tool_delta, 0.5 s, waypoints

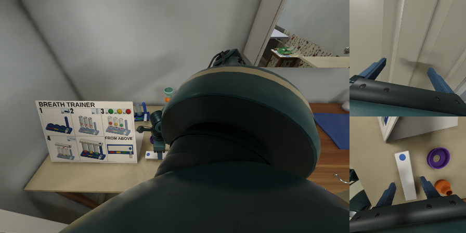R -68 577 337, -5 100 0, -2 -1 100, 65. L -460 25 -377, -98 7 16, 16 0 99, 110. Base. Head -65 46. Camera 635, 0 72 70, 100 0 0

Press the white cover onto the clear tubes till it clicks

R499497540501500505500 L500500501 B500500500
